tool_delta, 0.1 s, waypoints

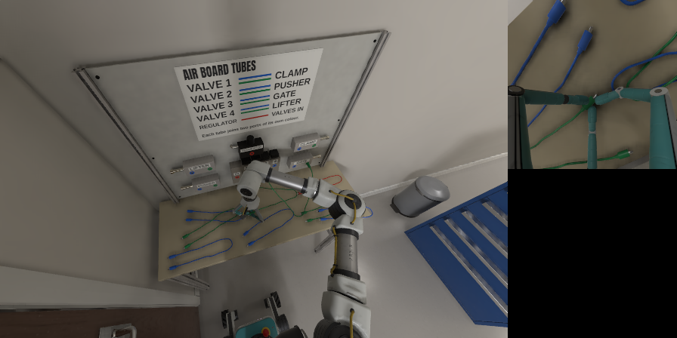R -19 875 360, 0 100 0, -66 0 75, 12, tips 0 -13 166, 10 6 166, -10 6 167. Base. Head -16 53. Camera 862, 0 80 59, 100 0 0

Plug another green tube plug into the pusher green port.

R499501499500500500488t500505498i497495498m501496498 B500500500 E500500
